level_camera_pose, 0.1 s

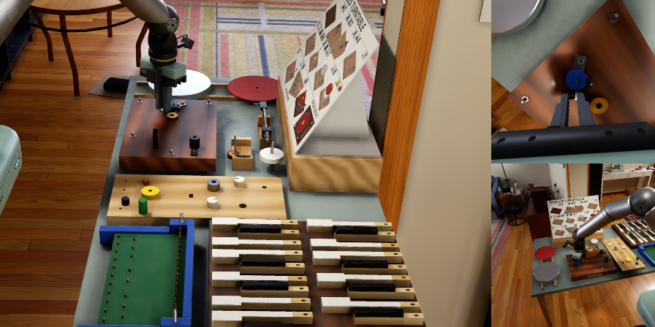R -167 846 1686, 0 100 0, 83 1 -56, 13. Base. Camera 1673, 2 51 86, 100 -5 0
R458712672500600500583501444013 B500500500

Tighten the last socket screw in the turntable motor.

R458712671500600500599500489013
